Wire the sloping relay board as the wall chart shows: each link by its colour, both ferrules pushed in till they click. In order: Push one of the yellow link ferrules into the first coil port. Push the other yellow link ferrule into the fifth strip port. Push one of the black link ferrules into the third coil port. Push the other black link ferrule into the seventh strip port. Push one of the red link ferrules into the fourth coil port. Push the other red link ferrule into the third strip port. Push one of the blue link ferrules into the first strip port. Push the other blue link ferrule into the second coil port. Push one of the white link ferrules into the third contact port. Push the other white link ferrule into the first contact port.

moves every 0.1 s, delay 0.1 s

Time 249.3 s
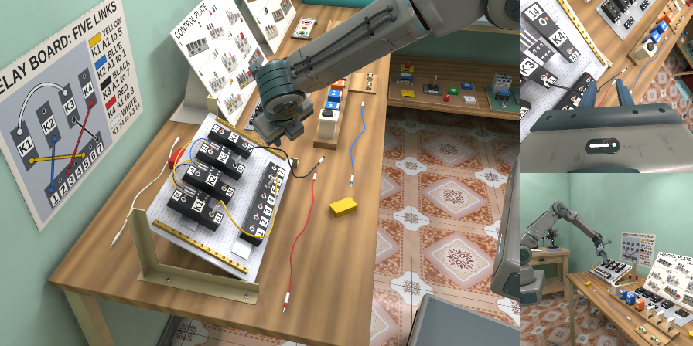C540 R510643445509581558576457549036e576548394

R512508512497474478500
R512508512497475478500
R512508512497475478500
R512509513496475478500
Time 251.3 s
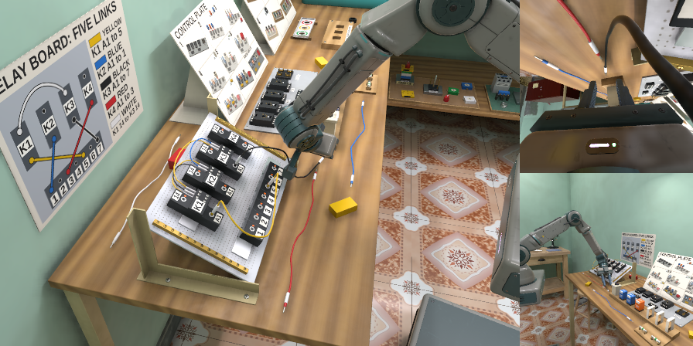C540 R533672471533572561412500547036e567561420

R500500500
hold
hold
R502506504501502500484
R503513507501504499500
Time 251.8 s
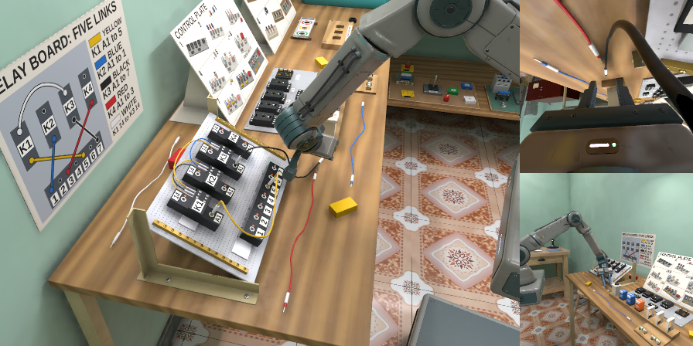C540 R533673471533572561412500547036e566562420

R504516507501504499500
R503513506
R502509503501501500500
R500506501
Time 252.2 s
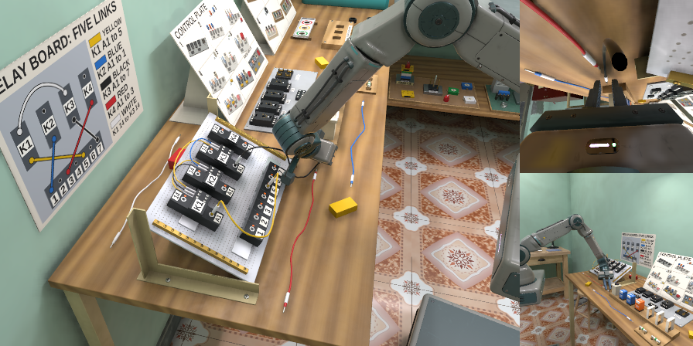C540 R534678473536571560414500551020e564567421

hold
R500502500
R500502500500500500480
hold
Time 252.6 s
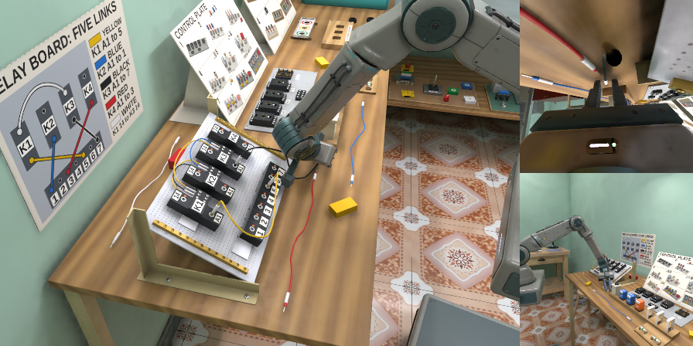C540 R534680474537570561414500552020e563568421

hold
hold
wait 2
R499490499500500502500
R498479497500498505500
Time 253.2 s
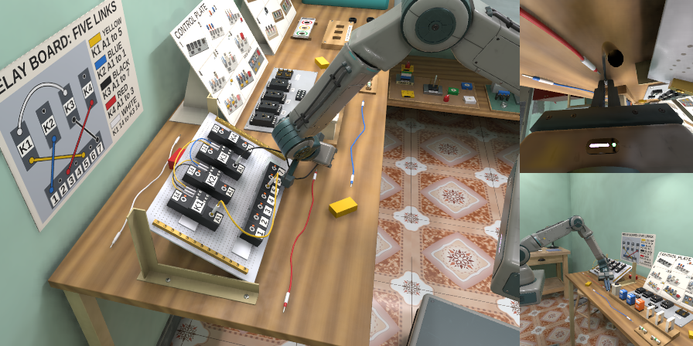C540 R534680474537570561414500552005e563568421

R494471491499493512500
R490471485498488519500
R487476483493487525500
R488482483487488527500
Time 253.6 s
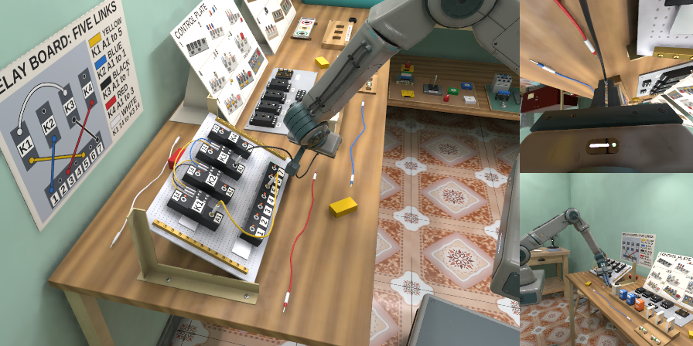C540 R531670470519575563411486544005e571555417

R489486484482490526500
R489487483478492525500
R488488484476494525500
R488488485476494525500
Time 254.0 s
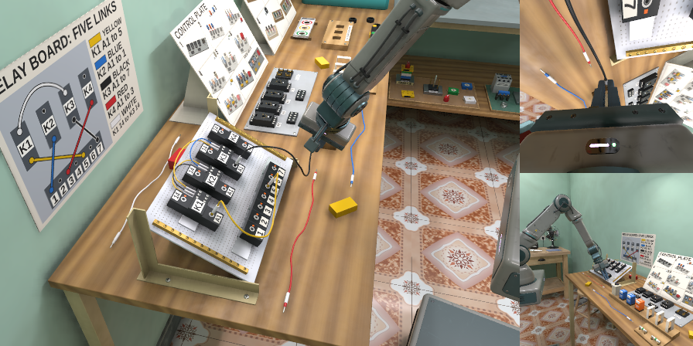C540 R526663463480588543415463537005e585540418

R487488484476494524500
R487488483475495524500e519495532
R487489485474495523500e513502533
R487490485474495522500e507508534
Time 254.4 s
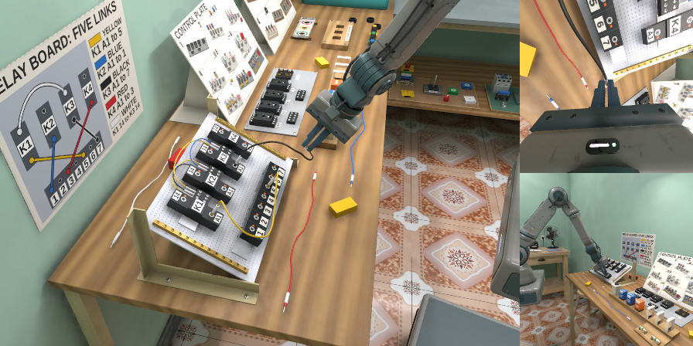C540 R521658456448585510428449547005e595535428

R486491485473495521500
R485491485472494519500
R481495484473492516500
R479500484476491513500
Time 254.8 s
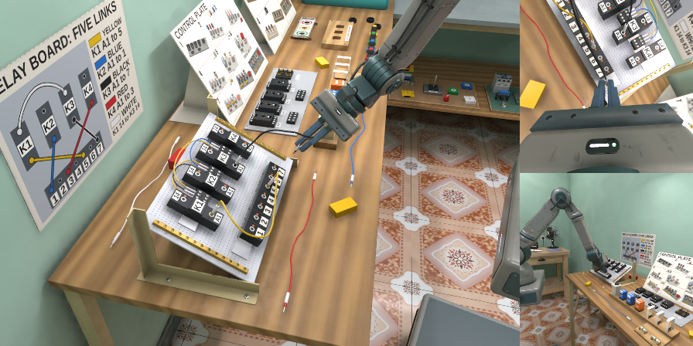C540 R516654449426563477439451562005e597540442

R481509490484494507500
R486515498493497503500
R491512501498499501500
R496506502
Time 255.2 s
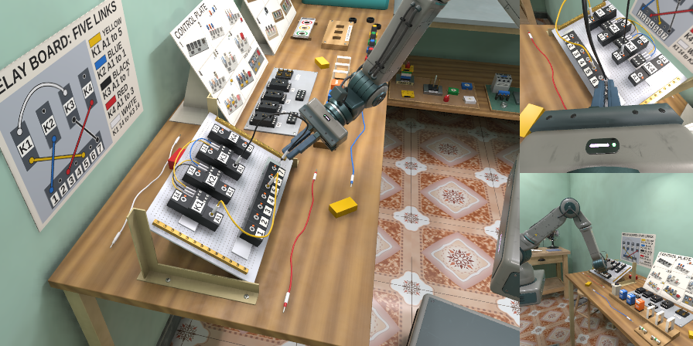C540 R509656445423547457438459567005e591551453

R499502501
hold
hold
R500501500
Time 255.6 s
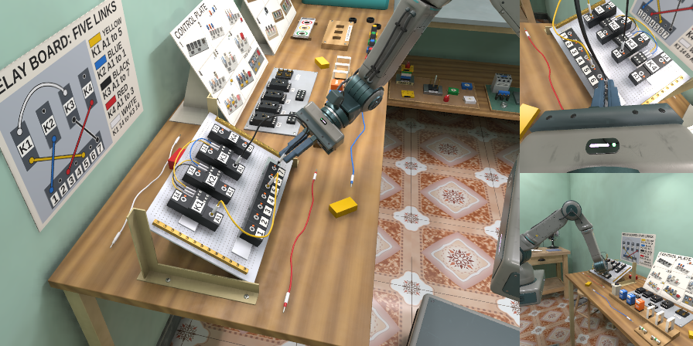C540 R507658445423546456438459567005e590553454

hold
hold
hold
R499501500
R498503501
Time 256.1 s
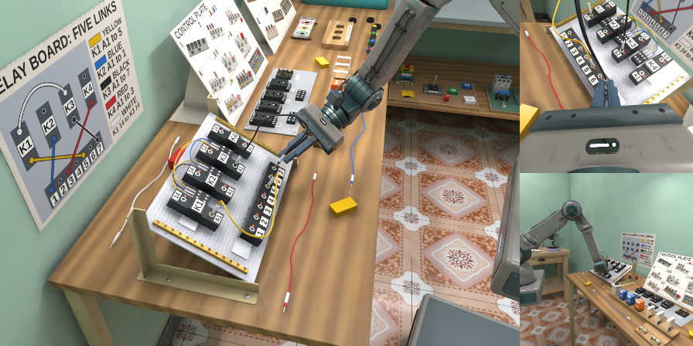C540 R507658445423546456438459567005e590553454

R497505501
R497505501
R497504501
R498505501
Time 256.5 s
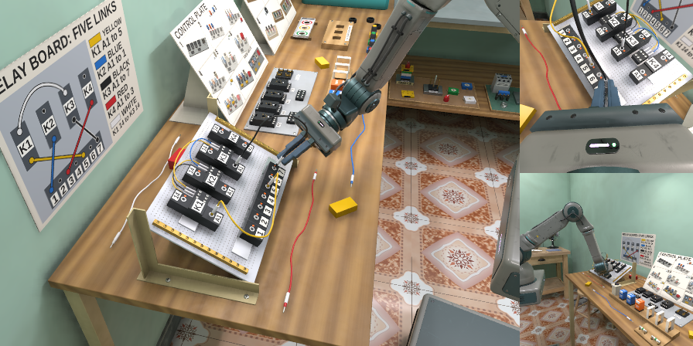C540 R506660445423546456438459567005e589555455

R498505501
R498505500
R498504500
R498504500
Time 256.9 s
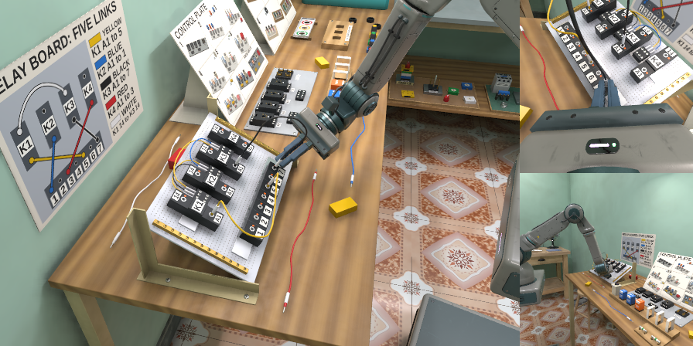C540 R505662446423546456438459567005e588557455

R497506501
R500500500
hold
hold
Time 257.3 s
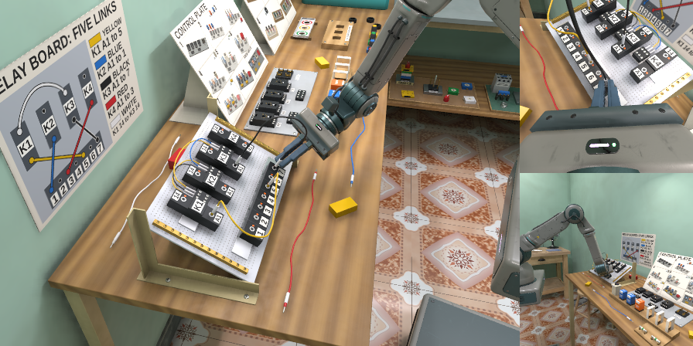C540 R505662446422545456438459567005e587557456

hold
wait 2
R501499500
R501498500
hold
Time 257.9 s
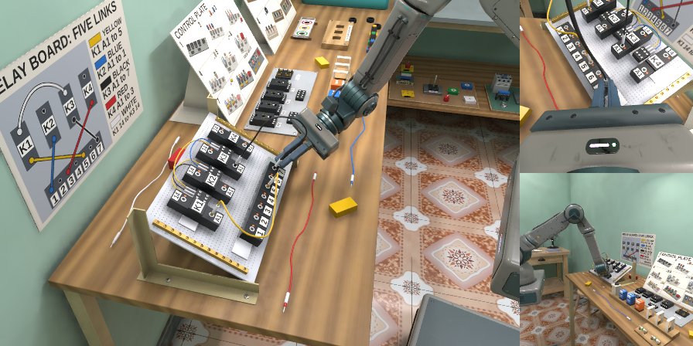C540 R505662446422546456438459567005e587557455

hold
hold
R500500500
R500500500500500500500
hold
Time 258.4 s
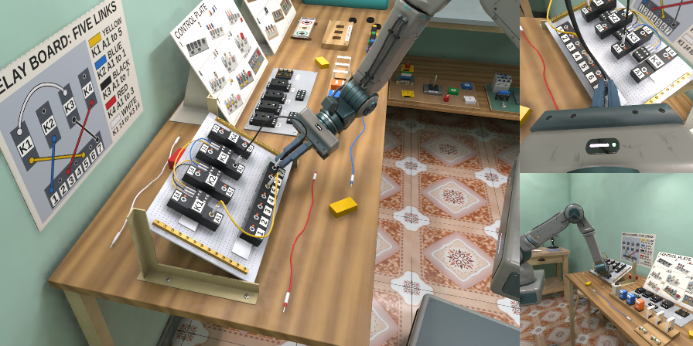C540 R505662446423546456438459567005e587557455

hold
R501500500500500500515
R501500500500500500512
hold
R500500500
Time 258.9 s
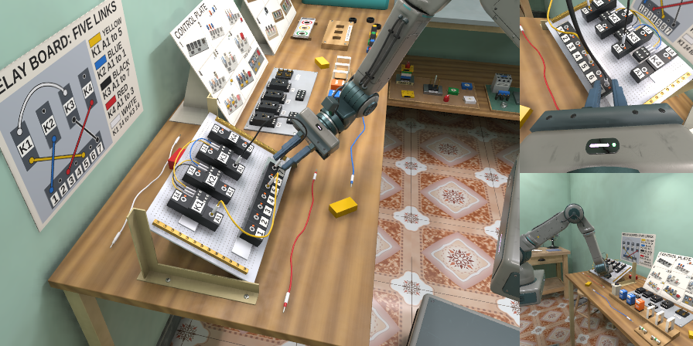C540 R505662446423546456438459567020e587557455

R503497502
R511492505
R521485510500501499500
R530480516501504498500
R535478519505506496500
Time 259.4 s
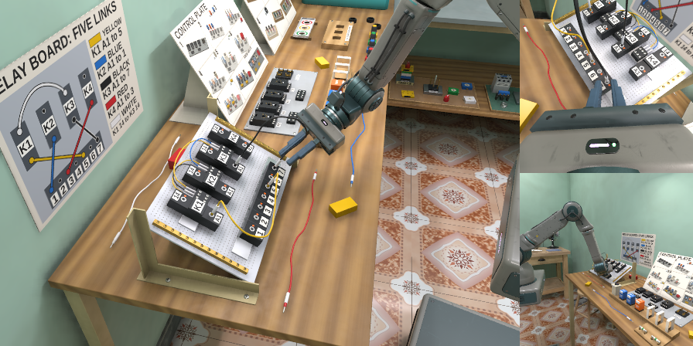C540 R510659448423546457438460567017e591553455

R536482518513506493500
R530491514520504489500
R517504505524499486500
R506515500526495484519
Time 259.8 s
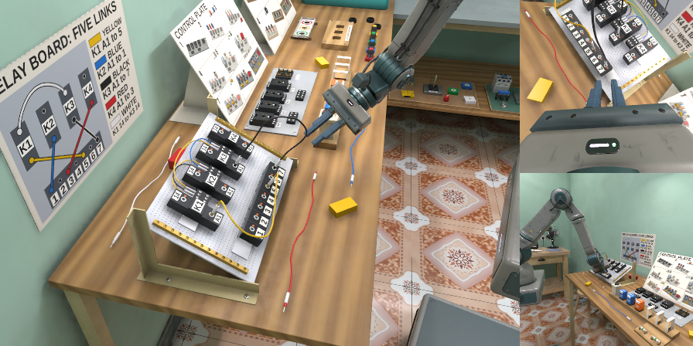C540 R524652455425559472439454565017e601539447

R501520497527493482500
R500519497527491482500
R500519496526490482500
R500519497524491483500
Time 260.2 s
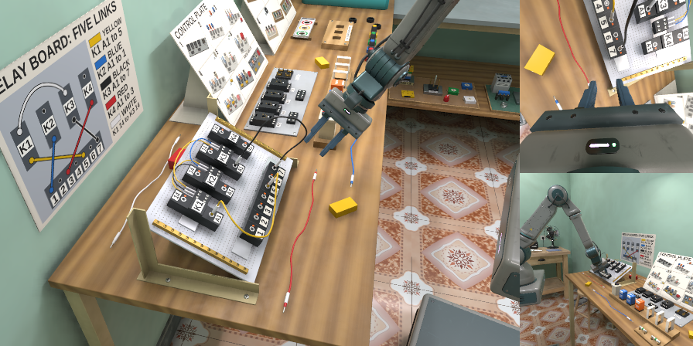C540 R526659454443582492423450540036e598535435

R499515498521493486500
R500512498517494489500
R500511498516494489500
R501512499516494489500
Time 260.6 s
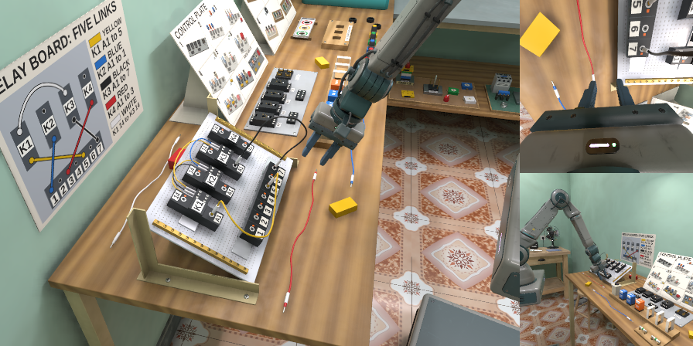C540 R526665454461591513410459516036e589537422

R502512499517494488500
R504512502519494488500
R505508502522493486500
R507503502524492485500
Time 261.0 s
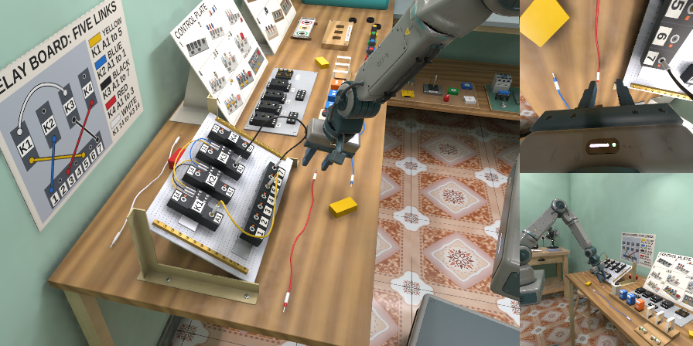C540 R526670454474591533404473499036e577547394

R504495500524492487500
R501492500522493489500
R499501502515496492500
R499513504507499494500
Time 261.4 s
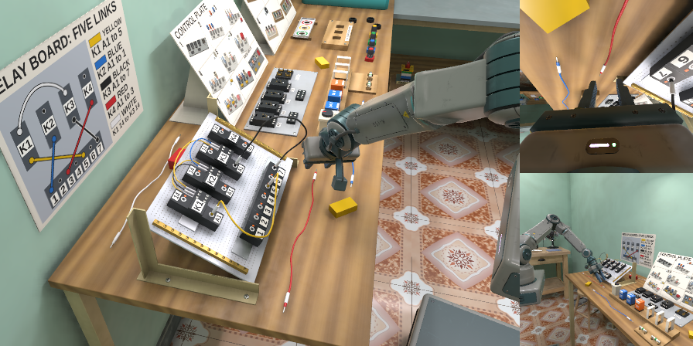C540 R528669454485580559402494483036e573569359

R500514505
Re497504502
hold
hold
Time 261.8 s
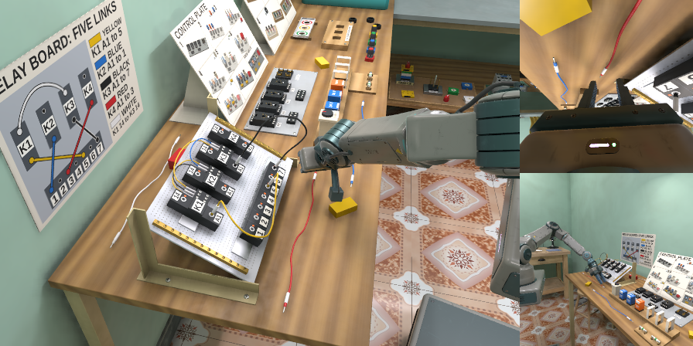C540 R527673455488576563402500482036e571579355

hold
hold
hold
hold
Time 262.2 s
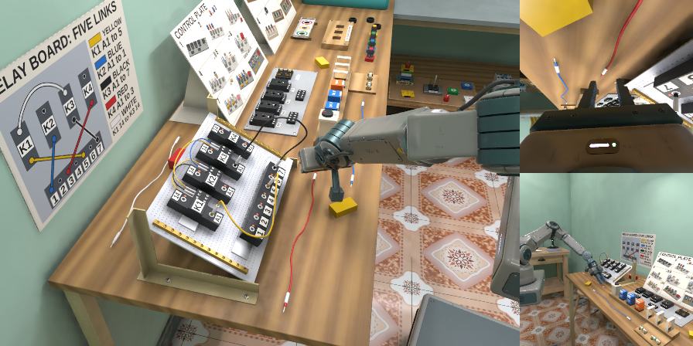C540 R527673455488576563402500482036e572578355

R501507503500509500484
R501513505500516500500
R500516505500517500500
R500513505500513500500
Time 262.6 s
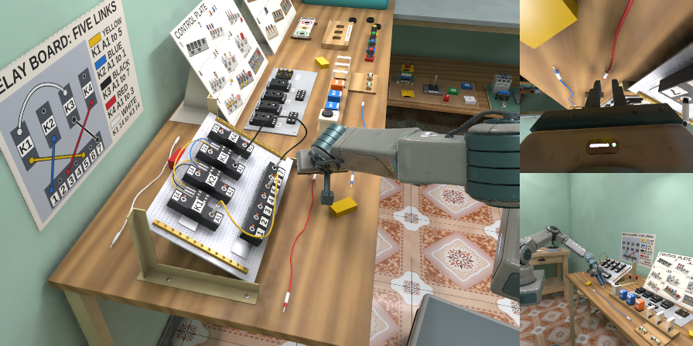C540 R528675456496577564400500493020e570587352

R501509504500507500500
R500507501
hold
R500501500500500500480
